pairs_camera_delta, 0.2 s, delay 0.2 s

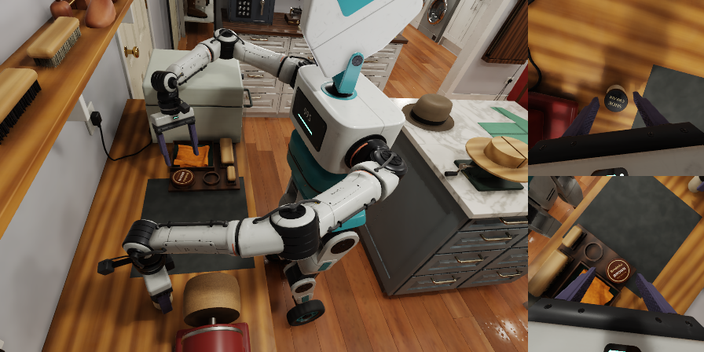R -286 -68 1019, 5 84 55, -78 37 -50, 95. L -268 306 763, -11 70 71, -51 -65 57, 80. Base. Camera 830, 11 -70 -71

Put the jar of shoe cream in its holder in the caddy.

R: position x=+10 y=-111 z=+13 rotation rx=+8.4 ry=-3.5 rz=+5.0 | L: position x=+0 y=+1 z=+1 rotation rx=+0.0 ry=-0.1 rz=+0.2 grip=-40
